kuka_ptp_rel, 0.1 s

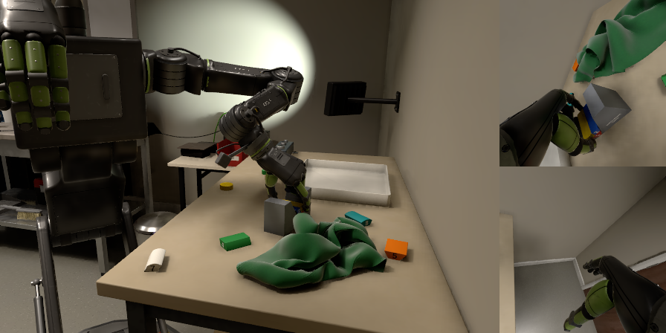R joints 88 22 -58 99 -125 108 -119, 521 -70 295, 0 0 -100, 100 0 0, 96, tips 15 -12 123, 21 106 124, 4 106 125, -13 107 122, -28 104 102. L joints 68 75 -91 132 33 -97 82, 361 391 44, -19 34 -92, -87 -49 0, 41, tips 15 -9 124, 15 -84 125, 6 -45 63, -10 -43 56, -22 -41 51. Torso joints 379. Base. Camera 1008 -81 346, -84 47 -26, 49 87 0

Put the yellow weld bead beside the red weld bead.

L: GRIP(47.2)
L: SET_thumb({thumb_x -0.1, thumb_y -0.9, thumb_z 0.0})
L: SET_middle({middle_x 0.0, middle_y -0.7, middle_z 1.6})
L: SET_ring({ring_x -1.0, ring_y -2.7, ring_z 2.4})
L: SET_little({little_x 0.9, little_y 1.2, little_z 3.2})
